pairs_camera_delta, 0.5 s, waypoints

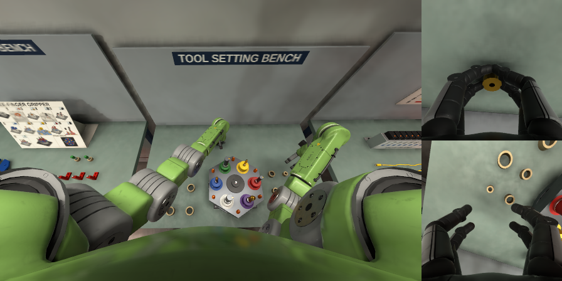R 443 105 731, 0 50 87, -87 43 -25, 67, tips 18 -41 147, 18 41 147, -18 41 147, -18 -41 147. L 46 10 978, -2 34 94, -99 11 -7, 0, tips 18 5 144, 18 -5 143, -18 -21 147, -18 22 147. Base. Head 0 60. Camera 871, 0 -50 -87

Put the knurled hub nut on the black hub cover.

R: position x=+0 y=+0 z=+0 rotation rx=+0.0 ry=+0.1 rz=-0.1 grip=+1 thumb thumb_x=+0 thumb_y=+1 thumb_z=+0 index index_x=+0 index_y=-1 index_z=+0 middle middle_x=+0 middle_y=+0 middle_z=+0 ring ring_x=+0 ring_y=+1 ring_z=+0 | L: position x=+20 y=-17 z=-71 rotation rx=+0.1 ry=+0.1 rz=+0.0 thumb thumb_x=+0 thumb_y=-17 thumb_z=-10 index index_x=+0 index_y=+24 index_z=-15 middle middle_x=+0 middle_y=+38 middle_z=-20 ring ring_x=+0 ring_y=-38 ring_z=-19 | base forward=+0 left=+0 turn_left=+0.0
